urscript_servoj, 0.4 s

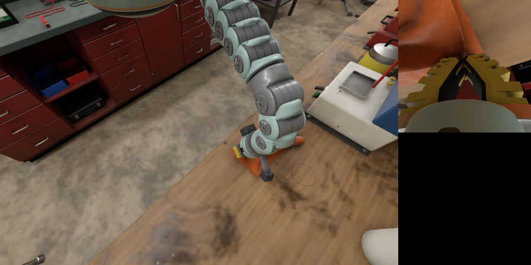R joints 95 26 -13 -2 -5 -31 -1, 341 -388 29, -13 30 -95, -91 -40 0, 0. Torso joints 737. Camera 202 -629 522, -1 52 -85, 100 2 0
servoj([1.6565, 0.4618, -0.2332, -0.0279, -0.0890, -0.5408, -0.0196])
rq_move(255)
set_torso([0.737])

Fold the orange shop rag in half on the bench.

sync()
